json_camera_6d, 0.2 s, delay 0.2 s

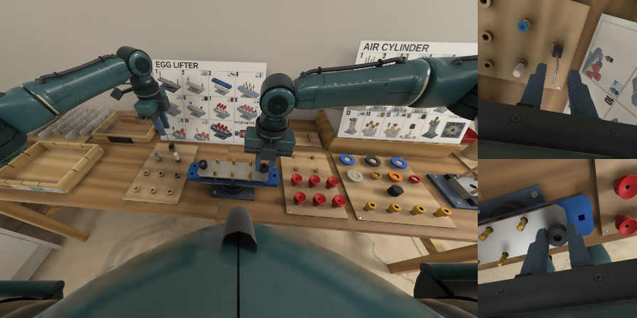R 71 22 447, 0 66 75, 99 10 -9, 23. L -262 -107 558, 0 66 75, 7 -75 66, 29. Base. Head 0 49. Camera 455, 0 -66 -75
{"right": {"position": [0.071, 0.022, 0.447], "rotation": [0.134, -0.747, 0.651, 0.991, 0.098, -0.091], "gripper": 0.023}, "left": {"position": [-0.262, -0.107, 0.558], "rotation": [-0.997, -0.055, 0.047, 0.072, -0.752, 0.655], "gripper": 0.029}, "base": [0.000, 0.000, 0.000], "head": [-0.002, 0.850]}

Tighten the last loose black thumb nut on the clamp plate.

{"right": {"position": [0.071, 0.022, 0.447], "rotation": [0.849, -0.401, 0.344, 0.528, 0.639, -0.560], "gripper": 0.015}, "left": {"position": [-0.262, -0.107, 0.558], "rotation": [-0.997, -0.055, 0.047, 0.072, -0.752, 0.655], "gripper": 0.029}, "base": [0.000, 0.000, 0.000], "head": [-0.002, 0.850]}
